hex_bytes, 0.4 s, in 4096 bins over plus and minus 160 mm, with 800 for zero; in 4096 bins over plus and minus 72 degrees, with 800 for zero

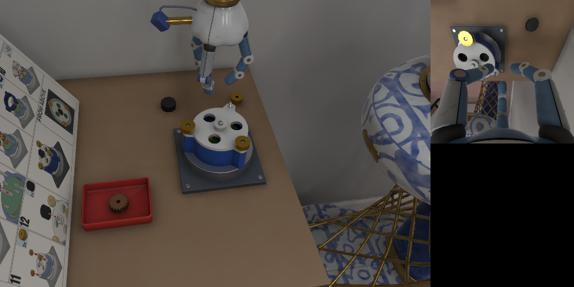R 21 431 526, -1 100 -1, 34 1 94, 35, tips 0 -25 146, 22 12 147, -22 13 146. Base. Camera 565, 4 75 66, 100 -5 0

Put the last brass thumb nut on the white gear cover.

75FA959078007F32DCC00800800800800800800800800800800800800
